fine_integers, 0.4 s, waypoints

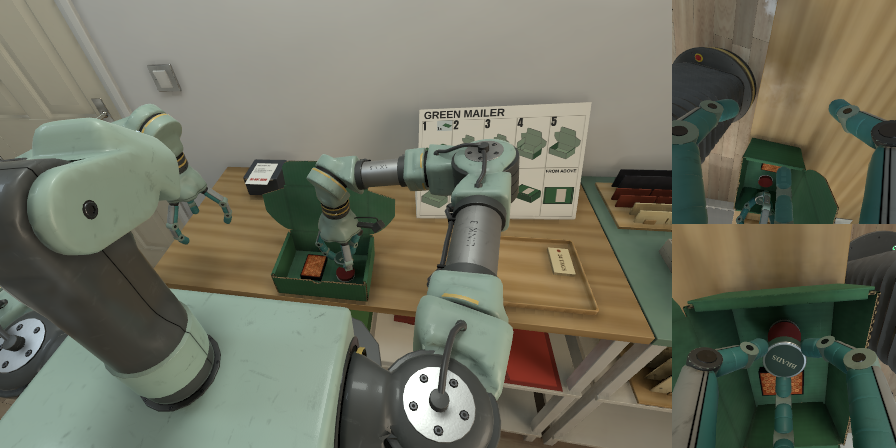R 462 -29 874, 0 -1 -100, -83 56 -1, 39, tips 0 -27 146, 23 14 145, -25 14 146. L 437 296 990, 0 0 -100, 70 71 0, 100, tips 0 58 147, 50 -29 146, -50 -29 146. Base. Camera -69 -185 1506, 70 21 -69, 19 -98 -11
46191,-2870,87370,14717,-27686,180,3878,0,-2650,14575,2345,1404,14546,-2485,1361,14587,43734,29594,99029,-11905,-29063,33,10019,0,5827,14692,5045,-2913,14648,-4992,-2906,14624,0,0,0

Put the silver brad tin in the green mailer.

46345,-2831,83050,14734,-27754,121,2373,0,-1213,14037,403,436,13649,-370,223,13599,43751,29474,99056,-11906,-29057,11,10051,0,5853,14608,5064,-2911,14611,-5026,-2914,14621,-6,4,0
